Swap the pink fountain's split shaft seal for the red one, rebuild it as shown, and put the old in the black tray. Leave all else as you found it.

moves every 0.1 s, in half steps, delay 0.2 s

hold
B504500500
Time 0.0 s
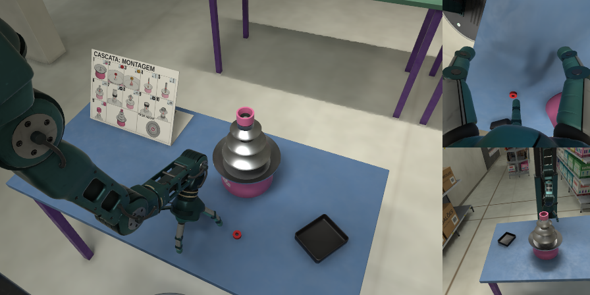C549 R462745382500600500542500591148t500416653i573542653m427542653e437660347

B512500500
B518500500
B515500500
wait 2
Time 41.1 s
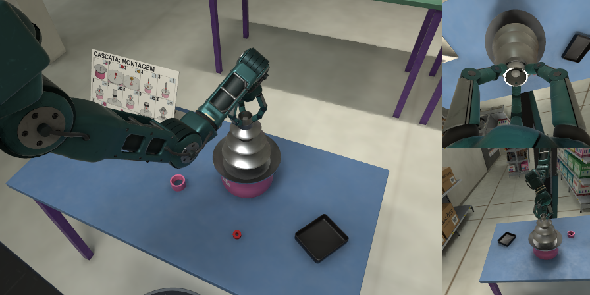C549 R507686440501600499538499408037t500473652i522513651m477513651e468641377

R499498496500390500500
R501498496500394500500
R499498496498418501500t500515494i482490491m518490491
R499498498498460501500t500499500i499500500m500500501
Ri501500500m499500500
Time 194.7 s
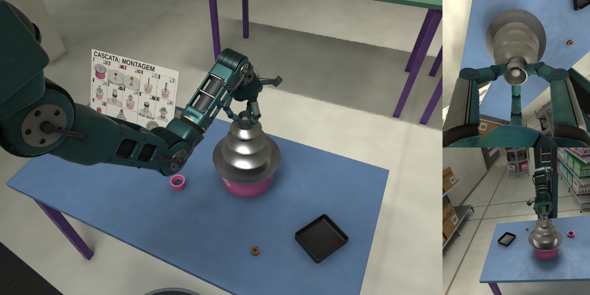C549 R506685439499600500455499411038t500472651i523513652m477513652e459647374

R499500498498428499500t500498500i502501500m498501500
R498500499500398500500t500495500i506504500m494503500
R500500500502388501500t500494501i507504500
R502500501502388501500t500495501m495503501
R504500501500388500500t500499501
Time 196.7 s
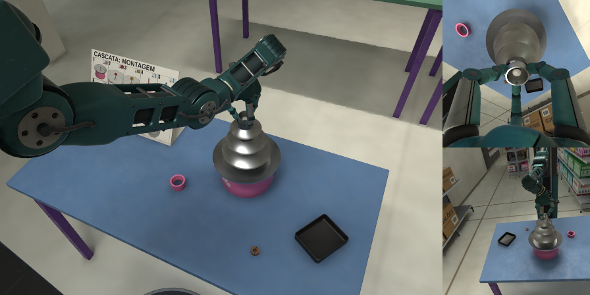C549 R506686439501600499595499470036t500475652i525514652m478513652e477626386

R501498496501612498500t500526486i465480477m534481477
R501498496500612500500
R502498494500612500500m533482478
R502498494501614498500
R500498494499606498500t500520491i472484485m526486485
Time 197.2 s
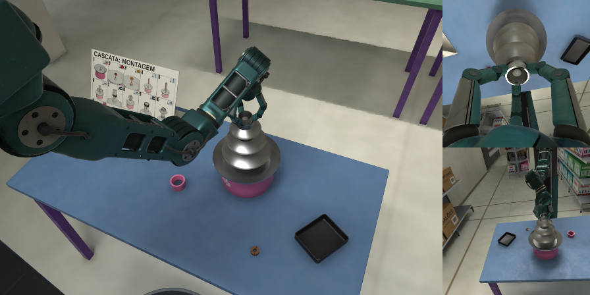C549 R506686440500600499524499403036t500475651i525514652m478513652e466642376

R500498494499566498500t500507497i490494496m510495496
R500498492499526498500t500499500i501500500m499500500
R498498493499506498500t500499500
R500500494498494499500t500499500i502501500m499501500
R501502496498454499500t500500499i502501500m498501500
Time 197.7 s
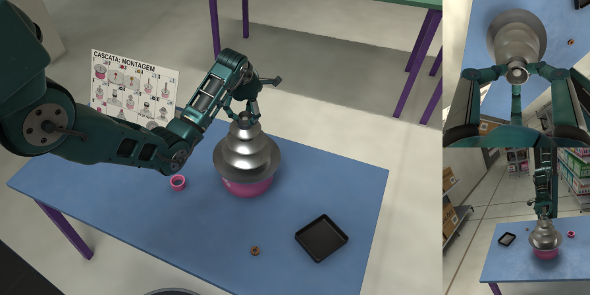C549 R506686440499600500454500411038t500473652i525515652m477513652e459647374

R503502497498412499500t500497499i505503500m494504500
R502500499500390500500t500494499m492504500
R502500499500386500500t500493500
R502500501500386500500t500495500
R502498501500386500500t500499501
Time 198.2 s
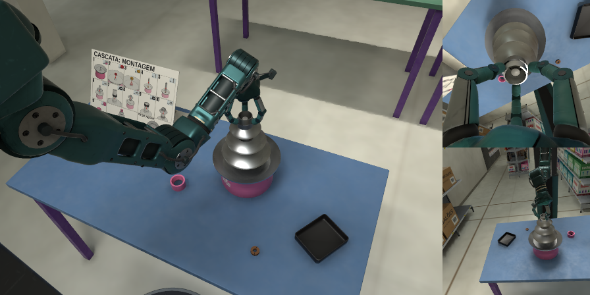C549 R506686439500600499505499400049t500468652i530517652m472516652e464644375

R502498501501388502500
R502500501499390502500i498499500m502499500
R501500502499392502500t500507500i493496500m507496500
R499498502500398500500t500512500i490494500m510494500
R498498499500432500500t500506498i494497498m506497498
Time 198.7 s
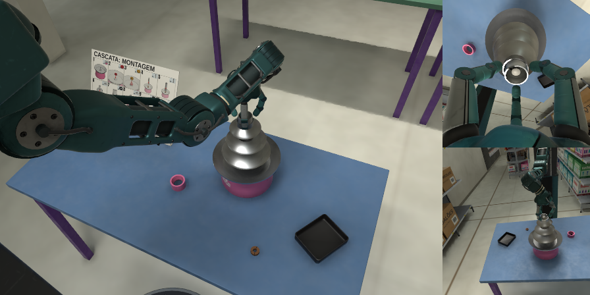C549 R506686439501600500589499454056t500464653i531518652m469518652e475630384

R496500499499472502500t500515495i482490492m518490493
Rt500522489i471483482m527484484
Rt500526487i466480478m531482480
R500498500500504500500m530483481
R500496500501536498500
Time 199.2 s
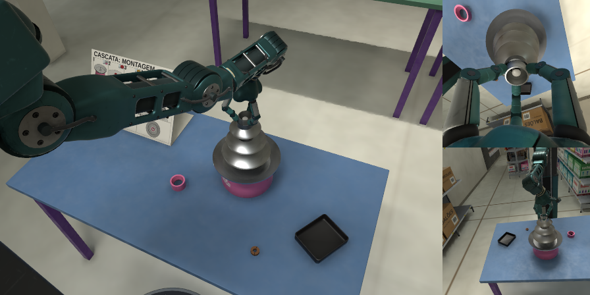C549 R506686439500600500600500504037t500473651i524514652m478513651e480616392

R500496500501576498500t500524488
R499496498500598500500
R501498498500608500500
R501498498500612500500
R501498498501614498500
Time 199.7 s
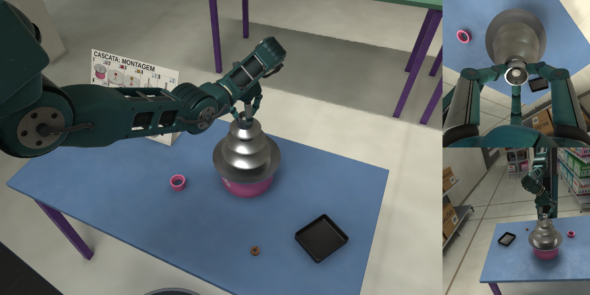C549 R506686439501600499591499459036t500474651i524514651m478513651e476628385

R501498498501612498500
R501496498501612498500
R501496496501612498500
R499496496501612498500t500523489i468482480m528484482
R499496496501584498500t500512496i484490493m515492494
